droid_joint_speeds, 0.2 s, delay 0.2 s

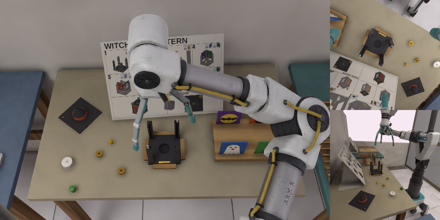R joints 102 29 -62 116 110 -115 3, 481 -54 309, 0 1 -100, 0 100 1, 175, tips 0 -96 200, 83 48 200, -83 48 200. Torso joints 280. Base. Camera 24 -126 1048, 55 6 -83, 4 -100 -4

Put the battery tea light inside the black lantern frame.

[-0.01, 0.04, 0.01, 0.02, 0.01, 0.00, -0.01, 0.00, 0.000, 0.000, 0.000, 0.000, 0.000, 0.000, 0.000, 0.000, 0.000, 0.000, 0.013, 0.254, 0.05]
